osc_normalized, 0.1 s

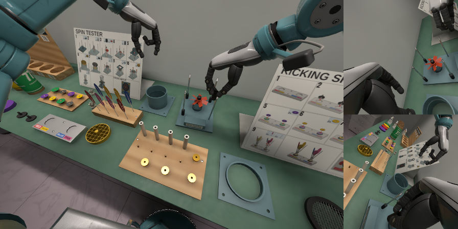R 513 -57 208, 0 0 -100, 45 89 0, 6, tips 16 35 124, 21 57 125, 4 55 125. L 634 190 253, 0 0 -100, -59 80 0, 22, tips 15 -21 125, 15 -73 126, 7 -44 74. Base. Head 12 49. Camera 215 16 423, 64 13 -76, 21 -98 0

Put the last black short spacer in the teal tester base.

[0.077, -0.039, -0.001, 0.002, 0.009, -0.063, 1.00, 0.000, 0.000, 0.000, 0.000, 0.000, 0.000, 0.000, 0.000, 0.000, 0.000, 0.000, 0.000, 0.000, 0.000, 0.000, 0.54, 0.000, 0.000, 0.000, 0.000, 0.000, 0.000, 0.000, 0.000, 0.000, 0.000, 0.000, 0.000, 0.000, 0.000]
